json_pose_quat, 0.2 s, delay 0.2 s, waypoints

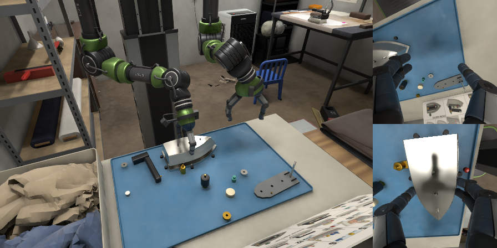R 380 -14 870, 0 1 -100, -100 1 0, 75, tips 0 -45 145, 12 48 147, -12 46 146. L 418 199 955, 0 0 -100, 43 90 0, 93, tips 0 56 145, 12 -55 146, -12 -54 146. Base. Camera 975 -220 1419, -76 26 -59, 36 93 -4
{"right": {"position": [0.380, -0.014, 0.870], "rotation": [0.001, -0.705, 0.709, 0.003], "gripper": 0.075, "thumb": [0.000, -0.045, 0.145], "index": [0.012, 0.048, 0.147], "middle": [-0.012, 0.046, 0.146]}, "left": {"position": [0.418, 0.199, 0.955], "rotation": [0.001, 0.220, 0.975, -0.001], "gripper": 0.093, "thumb": [0.000, 0.056, 0.145], "index": [0.012, -0.055, 0.146], "middle": [-0.012, -0.054, 0.146]}, "base": [0.000, 0.000, 0.000]}

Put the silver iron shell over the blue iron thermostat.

{"right": {"position": [0.379, -0.014, 0.868], "rotation": [-0.004, -0.705, 0.709, 0.004], "gripper": 0.060, "thumb": [0.000, -0.019, 0.140], "index": [0.012, 0.024, 0.144], "middle": [-0.012, 0.024, 0.144]}, "left": {"gripper": 0.094, "thumb": [0.000, 0.057, 0.145]}, "base": [0.000, 0.001, 0.000]}
